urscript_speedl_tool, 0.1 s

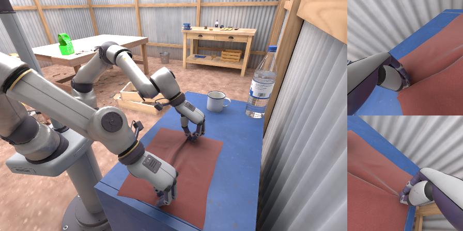R -36 445 288, 0 100 0, 93 0 -37, 0, tips 16 42 138, 23 56 138, 6 54 138, -12 53 134. L 64 446 528, 0 100 -1, -93 0 37, 0, tips 16 -46 137, 23 -61 138, 6 -58 138, -12 -55 134. Camera 463, -1 54 84, 100 2 0

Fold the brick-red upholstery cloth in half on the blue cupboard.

speedl(in_tool([0.000, 0.000, 0.000, 0.00, 0.00, 0.00]), a=5) # right
rq_move(255) # right
set_thumb([0.018, 0.134, -0.055]) # right
set_index([0.000, -0.085, -0.042]) # right
set_middle([0.000, -0.044, -0.019]) # right
set_ring([0.000, 0.000, 0.000]) # right
speedl(in_tool([0.000, 0.000, 0.000, 0.00, 0.00, 0.00]), a=5) # left
rq_move(255) # left
set_thumb([-0.001, -0.024, 0.004]) # left
set_index([-0.012, 0.017, 0.001]) # left
set_middle([0.000, 0.035, 0.003]) # left
set_ring([0.000, 0.000, 0.000]) # left
